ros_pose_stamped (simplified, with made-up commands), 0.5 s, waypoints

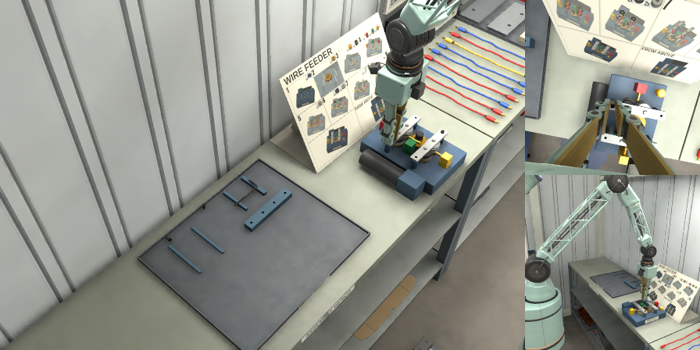R 700 -151 892, 0 0 -100, 6 -100 0, 15. Base. Camera 122 929 2099, 46 -46 -76, -73 -69 -3
pose: {position: {x: 0.7000, y: -0.1507, z: 0.8923}, orientation: {x: -1.000, y: -0.031, z: 0.000, w: 0.002}}
gripper: {position: 0.0147}
base: {forward: 0.0000, left: 0.0000, turn_left: 0.000}

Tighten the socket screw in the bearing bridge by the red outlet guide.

pose: {position: {x: 0.6998, y: -0.1508, z: 0.8923}, orientation: {x: -0.908, y: -0.419, z: 0.001, w: 0.003}}
